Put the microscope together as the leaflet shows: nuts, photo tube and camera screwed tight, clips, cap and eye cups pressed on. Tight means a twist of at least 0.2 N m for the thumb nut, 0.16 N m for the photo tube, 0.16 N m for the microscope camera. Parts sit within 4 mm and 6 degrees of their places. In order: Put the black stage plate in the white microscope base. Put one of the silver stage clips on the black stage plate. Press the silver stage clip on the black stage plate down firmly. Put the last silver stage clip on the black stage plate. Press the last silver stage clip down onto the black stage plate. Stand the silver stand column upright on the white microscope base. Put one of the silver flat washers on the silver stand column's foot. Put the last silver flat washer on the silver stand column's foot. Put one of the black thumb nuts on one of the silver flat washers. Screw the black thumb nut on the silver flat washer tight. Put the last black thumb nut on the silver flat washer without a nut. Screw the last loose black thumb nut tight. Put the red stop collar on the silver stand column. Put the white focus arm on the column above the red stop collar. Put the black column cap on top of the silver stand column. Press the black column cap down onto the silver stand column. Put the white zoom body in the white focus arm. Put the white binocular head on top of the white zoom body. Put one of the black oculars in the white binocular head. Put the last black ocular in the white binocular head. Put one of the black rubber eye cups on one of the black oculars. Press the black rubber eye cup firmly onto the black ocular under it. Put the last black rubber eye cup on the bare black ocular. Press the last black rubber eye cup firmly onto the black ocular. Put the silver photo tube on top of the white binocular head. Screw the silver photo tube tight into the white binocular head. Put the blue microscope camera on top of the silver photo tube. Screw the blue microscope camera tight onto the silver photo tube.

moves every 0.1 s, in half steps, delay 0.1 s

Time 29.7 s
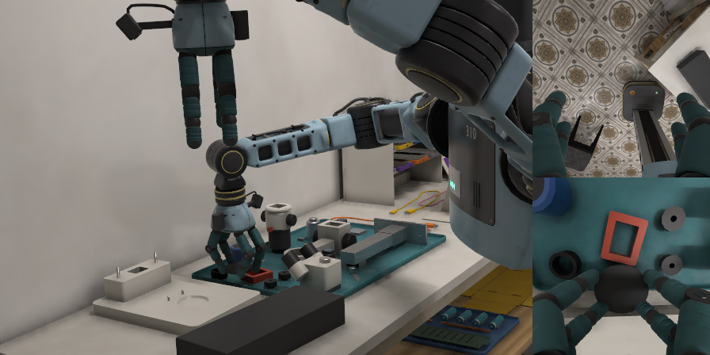C512 R481630661504600506580501440044t519470631i519530631m481522630r481478630e552565679 L483535487500600500490500600112t519566631i519434631m481434631r481566631e547515461

hold
R501498499
hold
hold
R489490479500518500500t499512497i501480494m501493497r501506499
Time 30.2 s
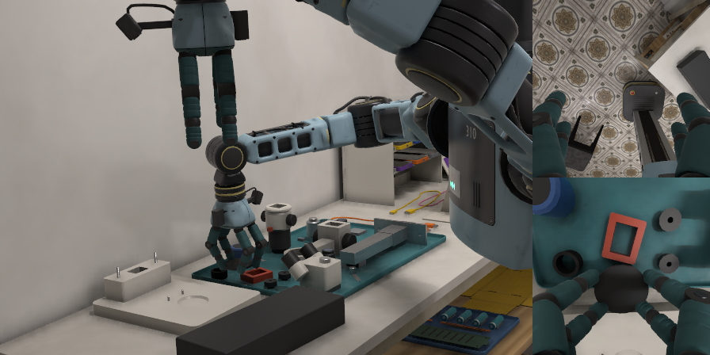C512 R481629661504600506580500440044t519470631i519530631m481523631r481478630e553565679 L483535487500600500490500600112t519566631i519434631m481434631r481566631e547515461

R475482462499540501500
R464482444499568501500i501481495m501493498r501506499e452522473
R458486439497590503500i501480494m501492498r501507498e447522469
R458494436497604503500t500514497i501479494m501491498r501509498e448520468
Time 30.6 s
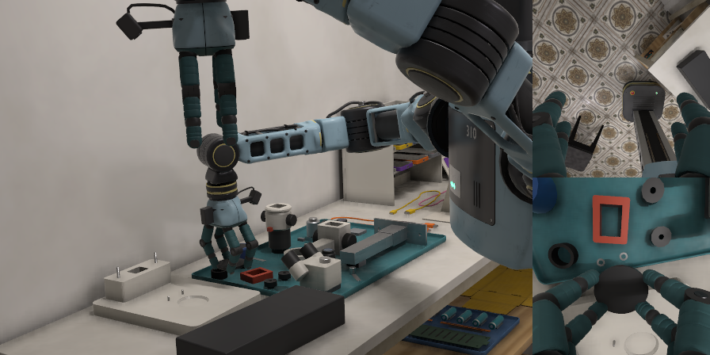C512 R477627655505600504563500422043t519470631i519530631m481523630r481477630e549567677 L483535487500600500490500600112t519566631i519434631m481434631r481566631e547515461

R458498436499612504500i501478494m501491498r501509498e453524466
R459500437499614504500t500513497i501479494m501491498r501509498
R459500437500616506500i501480494m501491498r501508498
R458504436500612506500i501481494m501492498r501508498
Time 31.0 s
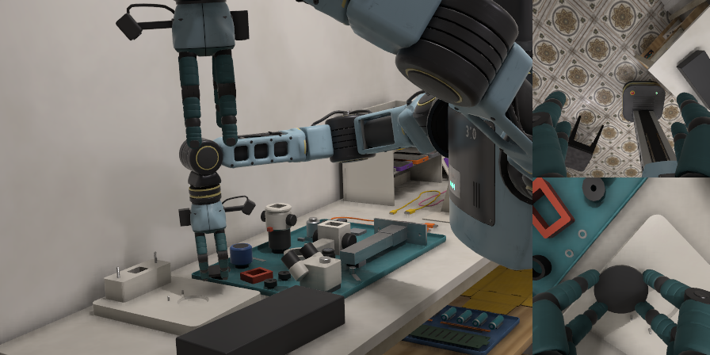C512 R469626645505600500504500400043t519470630i519530631m481522630r481477630e540571671 L483535487500600500490500600112t519566631i519434631m481434631r481566631e547515461

R458508433500606506500
R461514439500582506500t499512497i501482495m501493498r501507498
R467516447502556504500
R478514464500530503500
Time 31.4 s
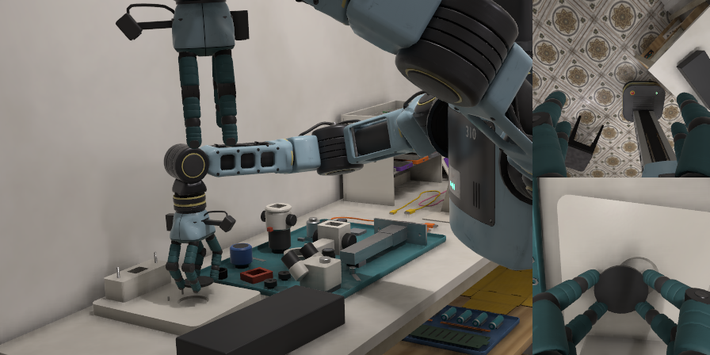C512 R462628634502600499449500414043t519471630i519530630m481523630r481477630e533575664 L483535487500600500490500600112t519566631i519434631m481434631r481566631e547515461

hold
Ri501481495m501492498r501508498
hold
R503498500i501481495m501491498r501508498
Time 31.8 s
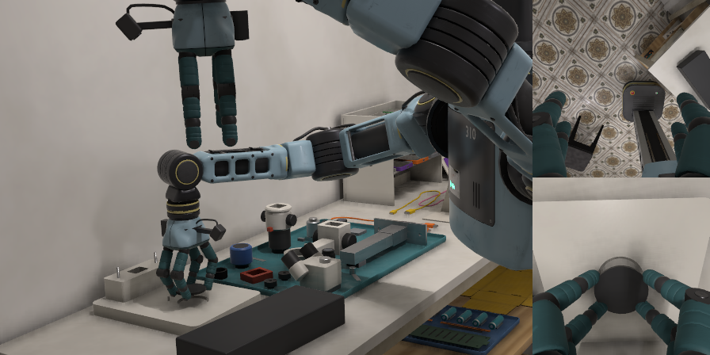C512 R460630631501600499442500419043t519471630i519530630m481523630r481477630e530577661 L483535487500600500490500600112t519566631i519434631m481434631r481566631e547515461

Ri501481495m501491498r501508498
R504500498501500501500i501481495m501491498r501508498
R507506498i501481495m501491497r501508498
R508512497503500503500i501481495m501492497r501508498
R507514498i501481495m501492497r501507498
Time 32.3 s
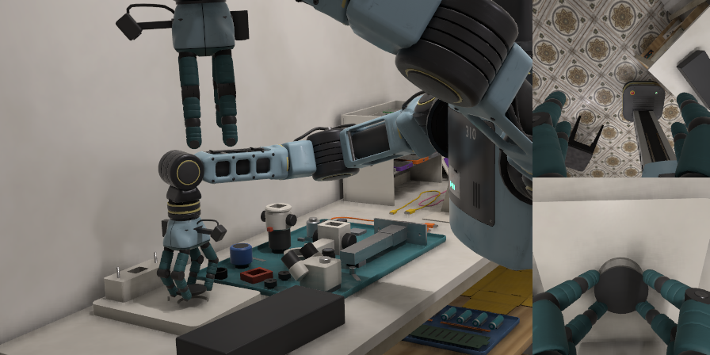C512 R460630631501600499442500419043t519471630i519530630m481523631r481477630e531577661 L483535487500600500490500600112t519566631i519434631m481434631r481566631e547515461

R504510498i501481495m501492498r501508498
R503506500i501480494m501491498r501508498
Rt499513497i501479494m501490498r501509498
Ri501479494m501490497r501509497
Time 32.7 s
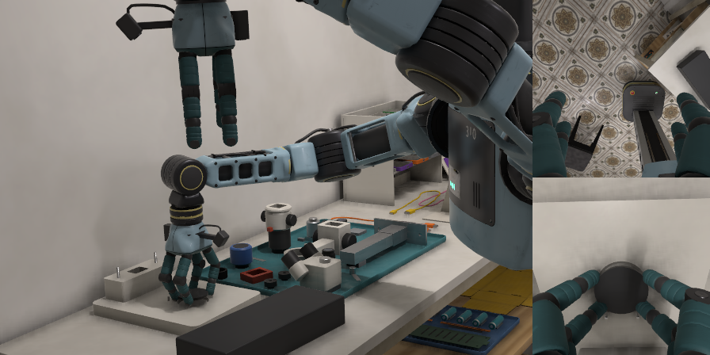C512 R460632631500600500442500419043t519471630i519530630m481523630r481477630e531577661 L483535487500600500490500600112t519566631i519434631m481434631r481566631e547515461

Ri501480494m501490497r501509497
Rt500512497i501480494m501490497r501509497
Ri501481494m501491497r501508498
R501498499501500499500i501480494m501490497r501509498
Rt499513497i501480494m501490497r501510498
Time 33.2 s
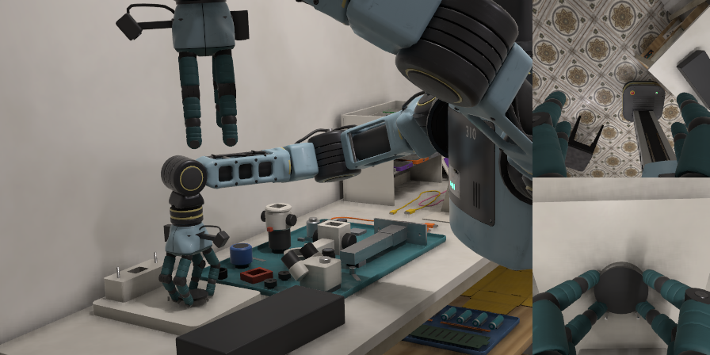C512 R460632631500600500442500419043t519471630i519529630m481523630r481477630e531578661 L483535487500600500490500600112t519566631i519434631m481434631r481566631e547515461

R501502499i501479494m501490497r501510497
R501504499i501479494m501490497r501511497
Ri501480494m501490497r501510497
Ri501480494m501490497r501510497
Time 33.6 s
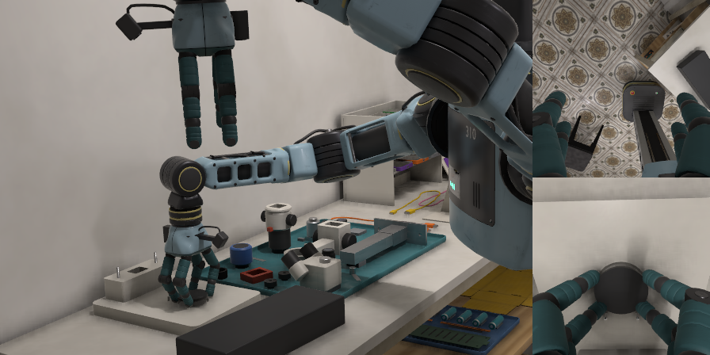C512 R460633631501600501442501419042t519471630i519529630m481523630r481477630e531578661 L483535487500600500490500600112t519566631i519434631m481434631r481566631e547515461

Ri501480494m501490497r501510497
Ri501480494m501490497r501510497
Ri501480494m501490497r501510497
Ri501480494m501490497r501510497
Rt500506499i501490498m501495499r501505499
Rt500499500i500501500m500499500r500501500
Rt500498500i500502500m500502500r500498500
Rt500496500i500504500m500504500r500496500
Rt500495500i500505500m500510500r500490500
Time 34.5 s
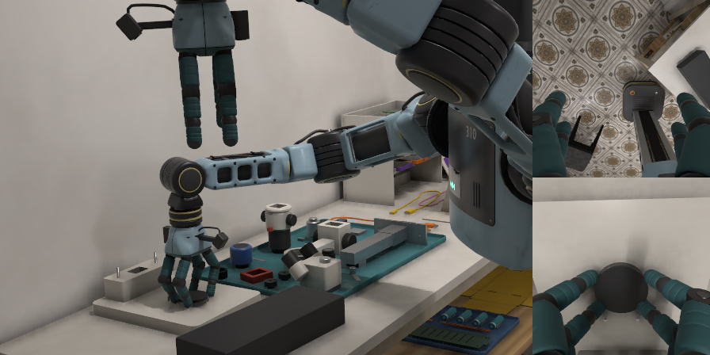C512 R460633631501600501442501419047t519468630i519532630m481525630r481475631e531578661 L483535487500600500490500600112t519566631i519434631m481434631r481566631e547515461

Rt500495501i500506501m500511501r500489500
Rt500498501i500504501m500511501
Rm500509500r500497500
Rt500501500m500507500
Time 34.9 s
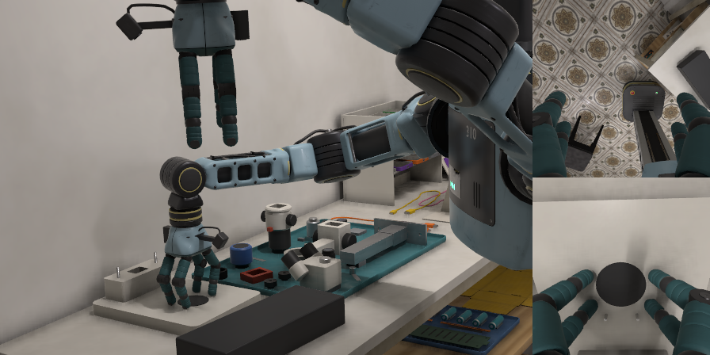C512 R460633631501600501442501419057t519464631i519536631m481535631r481464631e531578661 L484535487500600500490500600112t519566631i519434631m481434631r481566631e547515461

Rm500502500
R503500500i500501500m500497500
R503498500
R503484500m500496500
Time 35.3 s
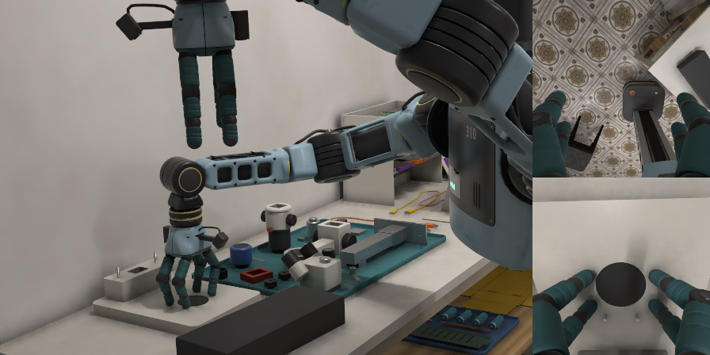C512 R460633631501600501442501419056t519465631i519537631m481538631r481465631e531578661 L483535487500600500490500600112t519566631i519434631m481434631r481566631e547515461

R501460499
R501450499i500499500
R501462499i500498500
hold
